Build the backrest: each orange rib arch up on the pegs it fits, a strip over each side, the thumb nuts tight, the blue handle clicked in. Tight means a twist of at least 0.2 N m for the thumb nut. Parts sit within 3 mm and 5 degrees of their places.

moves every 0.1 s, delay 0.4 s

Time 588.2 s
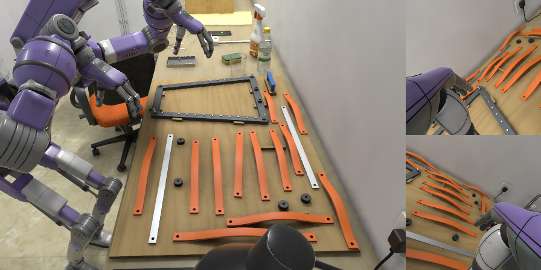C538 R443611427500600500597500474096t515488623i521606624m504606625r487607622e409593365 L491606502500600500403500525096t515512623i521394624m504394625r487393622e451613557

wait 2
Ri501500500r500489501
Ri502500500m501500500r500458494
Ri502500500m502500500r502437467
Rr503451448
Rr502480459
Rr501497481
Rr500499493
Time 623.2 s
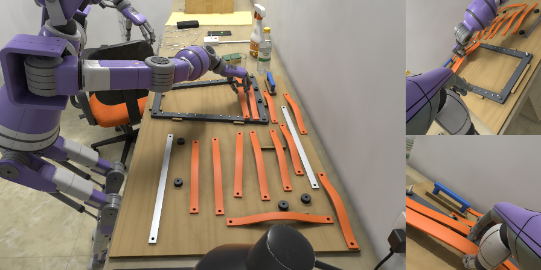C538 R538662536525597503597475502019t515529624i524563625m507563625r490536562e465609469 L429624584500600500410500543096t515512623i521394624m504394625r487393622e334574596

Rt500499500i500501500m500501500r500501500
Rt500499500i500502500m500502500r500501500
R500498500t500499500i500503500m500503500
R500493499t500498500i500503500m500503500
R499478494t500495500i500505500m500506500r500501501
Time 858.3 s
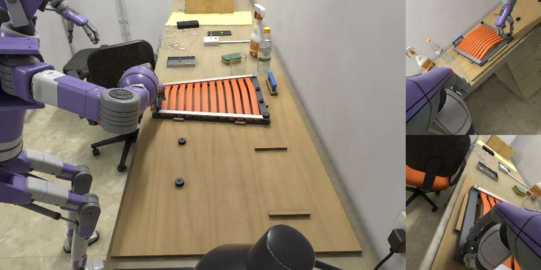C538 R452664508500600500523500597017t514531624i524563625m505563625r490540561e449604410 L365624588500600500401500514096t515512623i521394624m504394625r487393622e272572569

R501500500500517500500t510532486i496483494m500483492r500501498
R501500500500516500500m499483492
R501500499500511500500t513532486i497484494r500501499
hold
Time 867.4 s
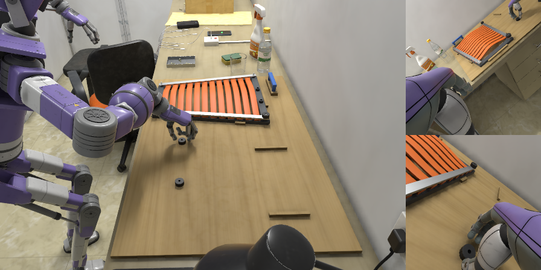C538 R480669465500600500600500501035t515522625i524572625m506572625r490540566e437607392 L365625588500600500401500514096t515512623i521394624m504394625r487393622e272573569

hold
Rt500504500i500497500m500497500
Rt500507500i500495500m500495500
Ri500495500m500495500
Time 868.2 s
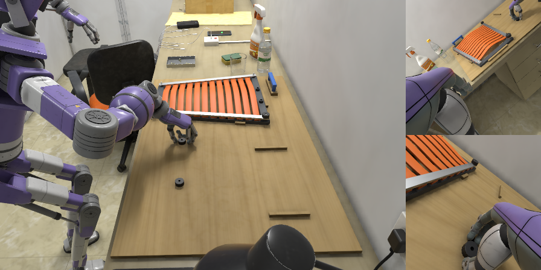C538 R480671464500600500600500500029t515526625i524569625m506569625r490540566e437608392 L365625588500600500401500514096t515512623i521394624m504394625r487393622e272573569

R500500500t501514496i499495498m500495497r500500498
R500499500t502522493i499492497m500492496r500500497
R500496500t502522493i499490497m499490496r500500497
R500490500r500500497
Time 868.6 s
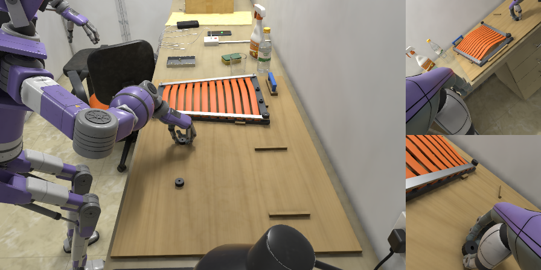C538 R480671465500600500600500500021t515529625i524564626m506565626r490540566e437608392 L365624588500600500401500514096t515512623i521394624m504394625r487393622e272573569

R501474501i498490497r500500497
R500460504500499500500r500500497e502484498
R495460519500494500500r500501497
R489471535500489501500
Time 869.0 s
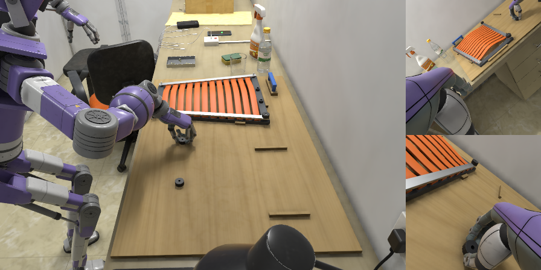C538 R480670465500600500600500500018t515531624i524564625m506565625r490540563e437608392 L365625588500600500401500514096t515512623i521394624m504394625r487393622e272573569

R485484550500485501500t501520493r500501498
R484495554500484500500e521505537
R484500557500483500500r500501498e520506540
R483500557500483500500e518505542
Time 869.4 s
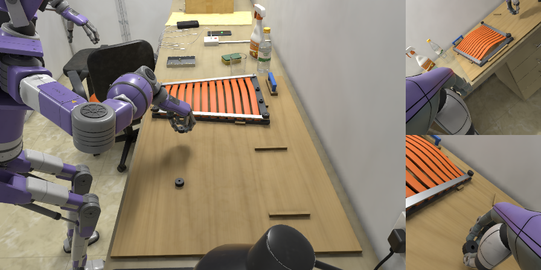C538 R479657467501600500600499503018t515531624i524564625m506565625r490541559e439603392 L365624588500600501401500514096t515512623i521394624m504394625r487393622e272573569

R483500558500482500500e516505544
R483500556500483500500e513504543
R483500556501483500500
R482500557501483500500
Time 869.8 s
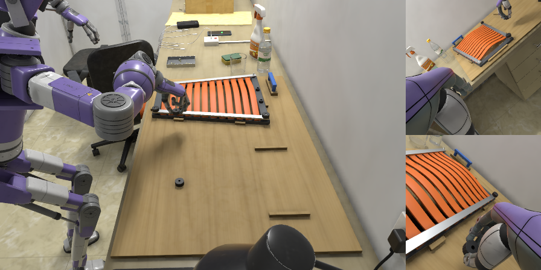C538 R473653489500600500597500525018t515531624i524563625m506565625r490542557e447605407 L365624588500600501401500514096t515512623i521394624m504394625r487393622e272572569

R483500556501483500500
R483500557501482500500e502499545
R483500557500482500500
R484500557500483500500
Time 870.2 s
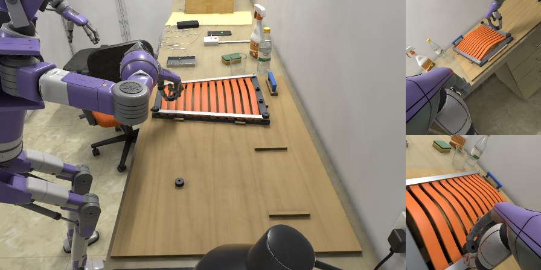C538 R466653513500600499588500548018t515531624i524563625m506565625r490542556e453607425 L365624588500600501401500514096t515512623i521394624m504394625r487393622e272573569

R484500556501483500500
R484501554501484500500
R487503544501487500500e490500537
R490506533501490500500e492499525
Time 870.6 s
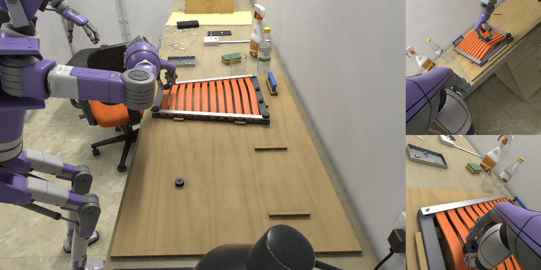C538 R460653536500600499573501568018t515531624i524563625m506565625r490542556e454607445 L365624588500600501401500514096t515512623i521394624m504394625r487393622e272573569

R496505518501494500500
hold
R501500500
hold
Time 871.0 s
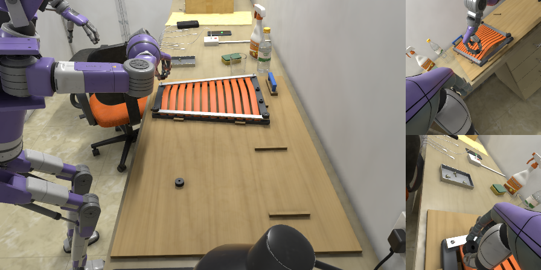C538 R453654558499600499556502583018t515531624i524563625m506565625r490542556e451608463 L365625588500600501401500514096t515512623i521394624m504394625r487393622e272573569

R500501500
R498507501501501499500
R496512502
R496514502
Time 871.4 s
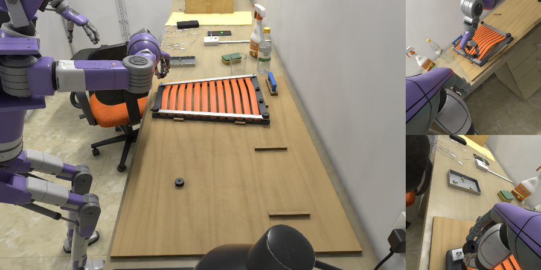C538 R452655562499600499551501586018t515531624i524563625m506565625r490542556e449608467 L365624588500600501401500514096t515512623i521394624m504394625r487393622e272573569

R499510501
R500507500
R500504500
R500504500
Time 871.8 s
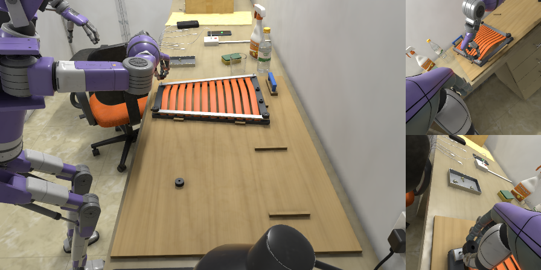C538 R452658563500600500552500585018t515531624i524563625m506565625r490542556e449609467 L365625588500600500401500514096t515512623i521394624m504394625r487393622e272573569

R500504500
hold
hold
hold
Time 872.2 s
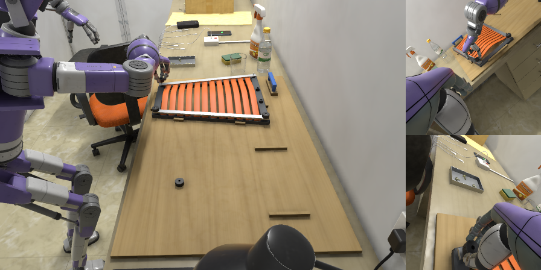C538 R451661563500600500552500585018t515531624i524563625m506565625r490542556e449611467 L365624588500600500401500514096t515512623i521394624m504394625r487393622e272573569

R500503500
R501506501500504500500
R500506501500523500500
R501502501500544500500e486505526
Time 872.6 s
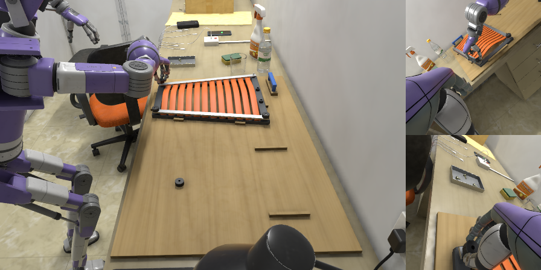C538 R451662563500600500552500585018t515531624i524563625m506565625r490542556e448612467 L365624588500600500401500514096t515512623i521394624m504394625r487393622e272573569

R501502501500555500500
R501502501500555500500
R500501501500536500500
hold
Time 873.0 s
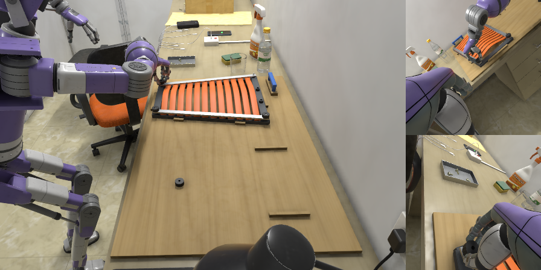C538 R451663563500600500568500573018t514531624i524563625m506564625r490542556e447613469 L365624588500600501401500514096t515512623i521394624m504394625r487393622e272573569

Re499497503
hold
hold
R501502499500498500500t503516495i499494498m500492497r500501500
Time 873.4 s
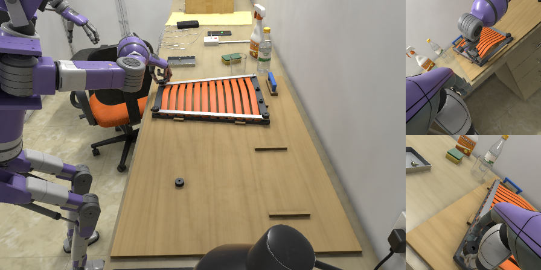C538 R451663564500600501598500521018t512531624i524562625m505564625r490542556e439616483 L365625588500600500401500514096t515512623i521394624m504394625r487393622e272572569

R501502498500492500500t501505499i500498499m500497499r500501500
R502503498500475500500t500499500i500501500m500501500r500499500
R501503499499457500500t499499500i500501500r500499500e521497467
R501502498500447500500t499499500i500502500m500502500
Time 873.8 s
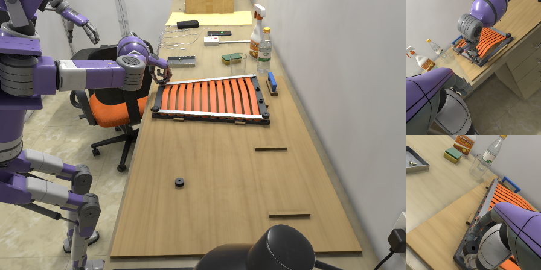C538 R451663564500600501598500520018t512531624i524562625m505564625r490542556e439615483 L365624588500600500401500514096t515512623i521394624m504394625r487393622e272572569

R503500497500449500500t499499500i500502500m500503500
R509498490499467501500t500496500i500504500m500504500r500500502e513492474
R515498483497485503500t501496500i499504500r500499505e510491480
R514499477t502497500i499503500r500499505e509495480
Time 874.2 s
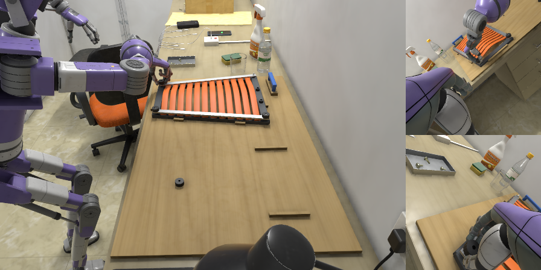C538 R451664563500600500581500559022t513528624i524564625m505565625r490542556e443614476 L365625588500600500401500514096t515512623i521394624m504394625r487393622e272573569

R508500476m501501500r500499506
R495500481i500499500r500499505
R481500490
R465500507499500500500r500500502
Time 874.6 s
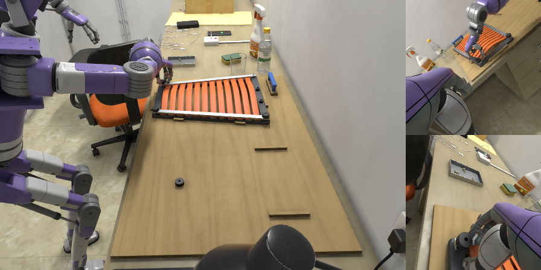C538 R455664558498600497552504585031t513525624i524571625m506569625r490541559e449612465 L365625588500600500401500514096t515512623i521394624m504394625r487393622e272572569

R458500522
R462501531e488500535
R476503533i502508502m501506502
R504505522i501502501m501509504
